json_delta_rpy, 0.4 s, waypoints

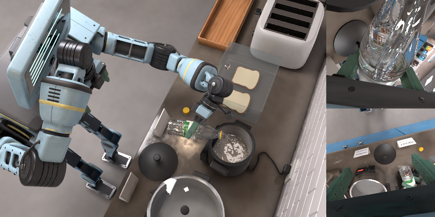R 299 10 472, 0 0 -100, 0 100 0, 110. L 575 105 198, -24 -78 -58, 3 -60 80, 64. Camera 781 -331 1367, -26 37 -89, 90 42 -9

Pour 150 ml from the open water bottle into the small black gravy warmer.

{"right": {"position": {"x": -0.3, "y": 0.0, "z": 0.1}}, "left": {"position": {"x": -0.2, "y": -0.4, "z": 3.1}, "rotation": {"roll": -0.1, "pitch": 0.8, "yaw": 0.0}, "grip": 0.49}}
